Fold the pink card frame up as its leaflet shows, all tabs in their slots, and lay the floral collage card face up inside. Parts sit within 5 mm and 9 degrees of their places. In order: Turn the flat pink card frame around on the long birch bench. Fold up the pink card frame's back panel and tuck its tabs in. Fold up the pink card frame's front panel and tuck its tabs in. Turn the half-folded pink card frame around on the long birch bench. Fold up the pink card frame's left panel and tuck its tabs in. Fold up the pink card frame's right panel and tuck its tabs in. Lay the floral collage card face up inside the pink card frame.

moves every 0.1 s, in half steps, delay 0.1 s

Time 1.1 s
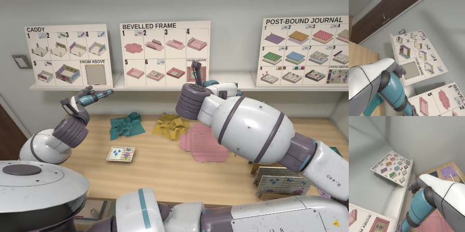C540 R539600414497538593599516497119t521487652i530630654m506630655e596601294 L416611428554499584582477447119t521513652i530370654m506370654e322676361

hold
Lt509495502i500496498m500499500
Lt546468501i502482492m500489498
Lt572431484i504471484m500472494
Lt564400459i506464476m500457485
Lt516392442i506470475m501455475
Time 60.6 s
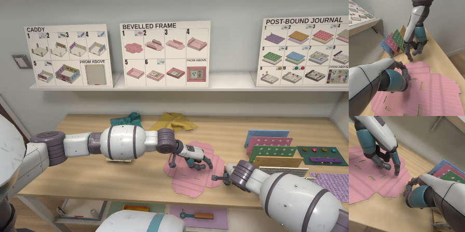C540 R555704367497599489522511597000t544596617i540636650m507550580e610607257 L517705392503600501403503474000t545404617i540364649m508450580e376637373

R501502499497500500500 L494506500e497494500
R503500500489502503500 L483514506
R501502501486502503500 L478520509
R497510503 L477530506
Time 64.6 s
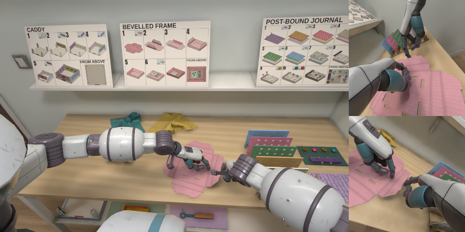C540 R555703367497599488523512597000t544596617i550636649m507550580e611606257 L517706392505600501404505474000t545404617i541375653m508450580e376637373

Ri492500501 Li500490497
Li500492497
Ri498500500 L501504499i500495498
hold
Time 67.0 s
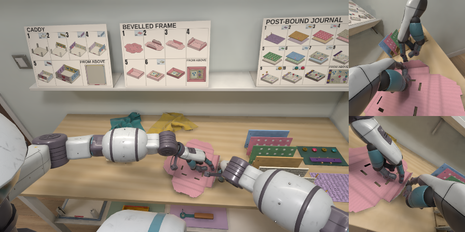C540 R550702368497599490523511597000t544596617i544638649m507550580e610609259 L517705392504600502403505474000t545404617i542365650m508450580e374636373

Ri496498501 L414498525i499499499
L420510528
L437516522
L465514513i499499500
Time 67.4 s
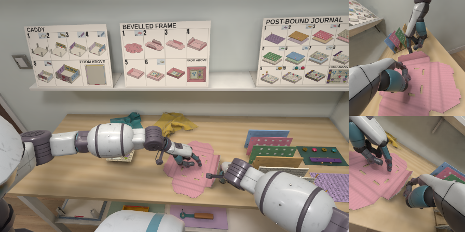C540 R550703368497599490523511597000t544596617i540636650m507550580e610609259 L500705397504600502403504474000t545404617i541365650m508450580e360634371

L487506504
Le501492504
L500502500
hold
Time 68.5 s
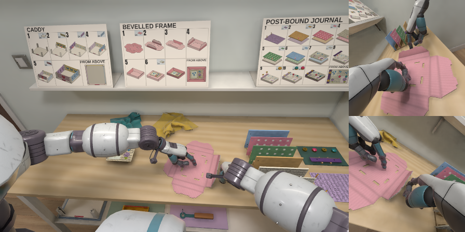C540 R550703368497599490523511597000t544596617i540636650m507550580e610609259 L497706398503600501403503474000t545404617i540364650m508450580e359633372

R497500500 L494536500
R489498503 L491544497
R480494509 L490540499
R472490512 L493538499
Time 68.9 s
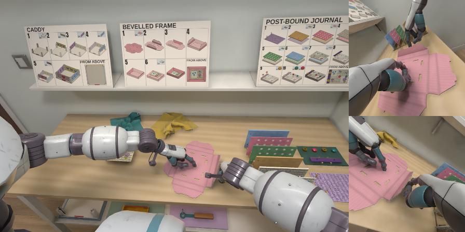C540 R548702368497599490523511597000t544596617i540636650m507550580e609611260 L496710398507600501404507474000t545404617i541360648m508450580e358636369

R468486516 Li499505502
R459484519
R452484521
R448490522 L501526501i500507503
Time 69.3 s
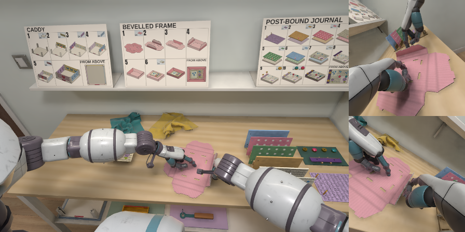C540 R541699371497599490524510597000t544596617i537635650m507550580e608614263 L496711398510600502404510475000t545404617i540359647m508450580e356637369

R445500522i504502499e482540541 Li500507503
R452504521 Li500508503
R462500519i505501499 Li500508504
R476500513i505500500 L503524500
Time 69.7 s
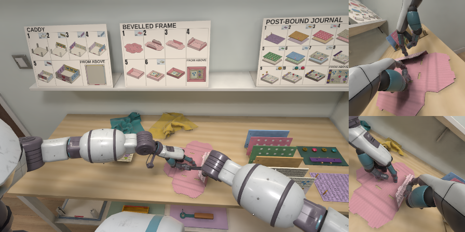C540 R530697375497599490524510597000t544596617i539637649m507550580e604623271 L496711398510599502404510475000t545404617i541359647m508450580e356638368

R486506509i504499500 Li499509504
R499522504 Li498512505
R506536503 L503526500i498513505
R517538497i500498501
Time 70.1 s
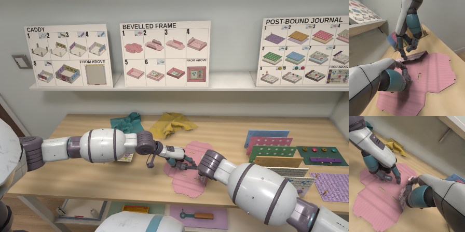C540 R529700375497599490523510597000t544596617i543638649m507550580e603626272 L497711398510599502404510474000t545404617i541361648m508450580e356638369

R528532494 Li498513505
R534522491i498497501
R534516491i494496502 L501528501i498513505
R531518494i492495503
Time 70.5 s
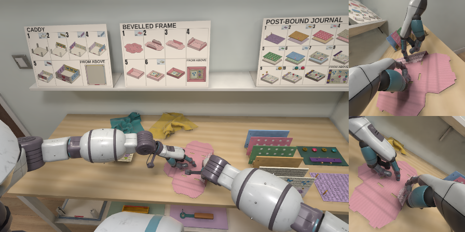C540 R532703374497600492522508597000t544596617i548639648m507550580e604624269 L497711398510599502404511474000t545404617i540361649m508450580e357638369

R528518497i492495503 Li499513504
R521516498i494493503 Li499513504
Ri490493503
Ri488492503 Li498514505
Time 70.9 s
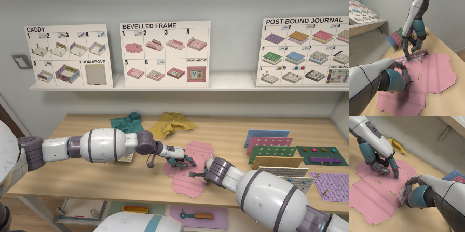C540 R534704373497600493520508598000t544596617i548639648m507550580e605622267 L497711398511599502404511475000t545404617i541362649m508450580e357638369

Ri487491504 Li498515505
R513512501i487490504 L501526501
R494502509491508497500i486490504 L510512504
R475490515i486488504 L518496504i497516505
R471478516i489489504 L517478505e533468524
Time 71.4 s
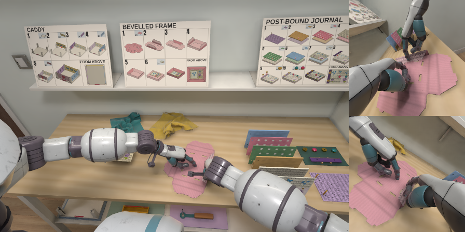C540 R532703374497600492521509597000t544596617i537635650m507550580e604624269 L499709398509600501404509475000t545404617i540368651m508450580e359637370

R475470512496504499500 L507464504
R479472510499494499500i504503500 L486456500497492511500i498508502
R479486507500482500500i507507498 L469462495494482509500i501492498
R482498510504472501500i507507498 L452480495496472507500i502489497
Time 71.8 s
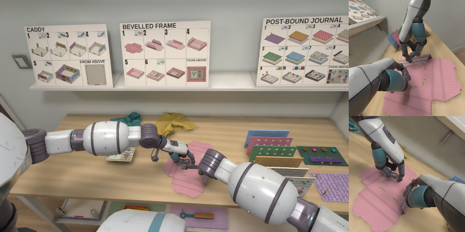C540 R527698377498600491517510598000t544596617i536632652m507550580e603626273 L497702399503600500405502469000t545404617i538378654m508450580e358632372

R485502516506466503500i504504498 L446492495494466509500i502488496
R488506519506464503500e504486504 L446498495494464509500i501493497
R486506520506464503500e504486507 L448496497494464509500i501496498
R486506520507464501500 L449498495493464507500
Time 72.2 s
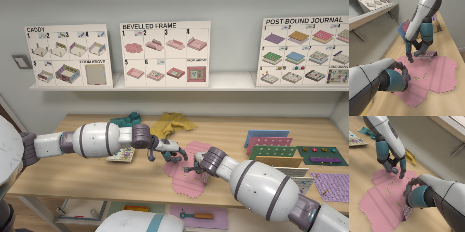C540 R524698380499600494495506600000t544596617i540636650m507550580e603624273 L487700398499600497414497449000t545404617i540366650m508450580e352633369

R485506521507464501500 L450496497493464507500
R485506524506464503500 L452496498494464509500e479500490
R483506526506464503500 L452496498494464509500e482498493
R482506527506464503500 L456496499494464509500
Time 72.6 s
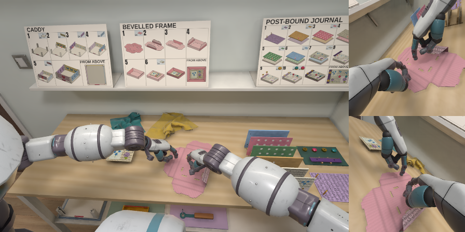C540 R521699385500600498469502595000t544596617i540636650m507550580e603623276 L476699397495600492431491429000t545404617i540364649m508450580e346635366

R482510527506464503500 L458500501494464509500
R488516527506464503500 L465508499494464509500
R493522524506468503500 L475518498493468507500
R497520514503480503500 L489518497494480506500
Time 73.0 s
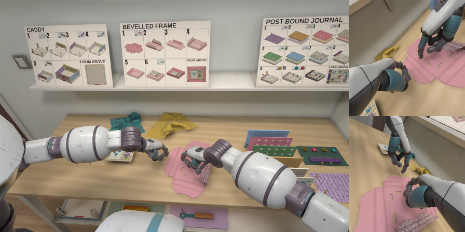C540 R518702391499600502444498582000t544596617i540636650m507550580e602624282 L467700397493599485454484412000t545404617i540364649m508450580e343637364

R499508507501492501500 L499508499499492504500
hold
R500502497
hold
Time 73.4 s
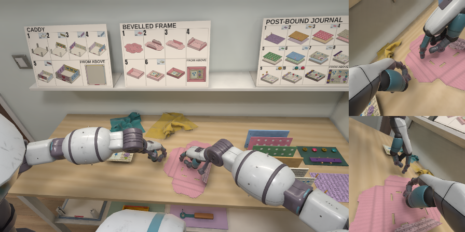C540 R517703392498600502441497580000t544596617i540636650m507550580e601624283 L467701397492598484458482411000t545404617i540364649m508450580e345638364

hold
R504516501 L503516503
R510530501 L506530506
R510540498 L509536503e508510497
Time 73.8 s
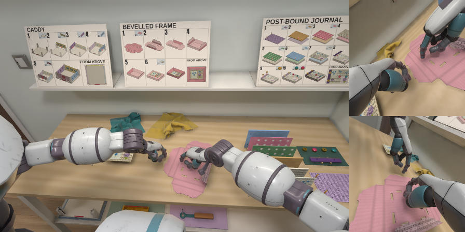C540 R518706392498600502441497580000t544596617i540636650m507550580e601625282 L467704397492598484458482411000t545404617i540364649m508450580e345639363

R507536496 L508528500e508506500
R503532494 L513518496
R503536491 L517518491
R500536494 L522516491496502501500
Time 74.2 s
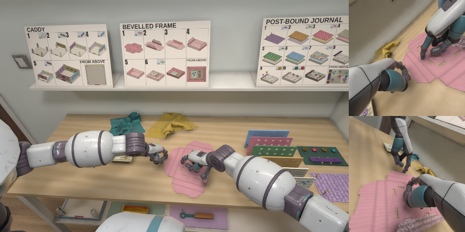C540 R519709391496600505441493580000t544596617i539640648m507550580e601626281 L470706397493599486458485410000t545404617i539362649m508450580e347640363

R499534499i501496502 L523514494i502502501
L524514493i504502501
Ri502495502 L525514491i507501501
R496528501i502494503 Li510500501
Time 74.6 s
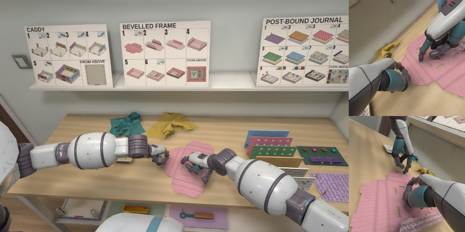C540 R519710391493599508441490580000t544596617i539640648m507550580e601626279 L472706396494599488460486409000t545404617i531365650m508450580e350642363

L517514494i513499500
Ri503494503 Li515499500
Ri503493503 Li516499499
Ri503492503 L513514496i517499499
L511504497i518499499
